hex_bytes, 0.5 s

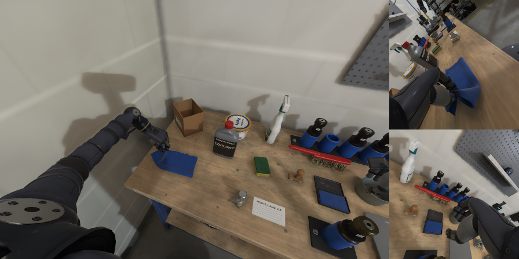R 524 431 218, 11 99 13, 64 -17 75, 35, tips 15 22 124, 21 72 125, 4 72 125, -13 73 122, -27 74 109. L -167 617 485, 5 100 -2, -96 6 28, 0, tips 11 -41 124, 18 -55 126, 3 -57 126, -13 -49 122, -27 -51 109. Camera 694, 0 70 72, 100 0 0

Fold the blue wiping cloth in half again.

8028008008008007FFA198008008008008008008008008008008008008008008008233A984F8098117F5FFF800800800800800800800800800800800800800800800
